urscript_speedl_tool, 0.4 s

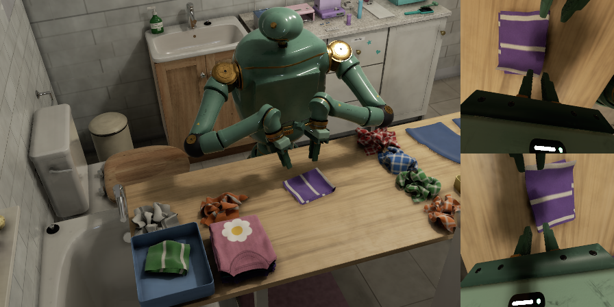R 133 1161 1398, 30 93 -19, 42 -31 -86, 23. L 238 1160 1433, -14 95 -28, -34 22 91, 18. Base. Camera 1243, -4 62 79, 100 7 0

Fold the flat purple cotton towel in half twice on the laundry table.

speedl(in_tool([0.000, 0.000, 0.000, 0.00, 0.00, 0.00]), a=5) # right
rq_move(201) # right
speedl(in_tool([-0.025, -0.052, 0.000, -0.07, 0.03, -0.67]), a=5) # left
rq_move(213) # left
set_base([0.000, 0.000, 0.000])
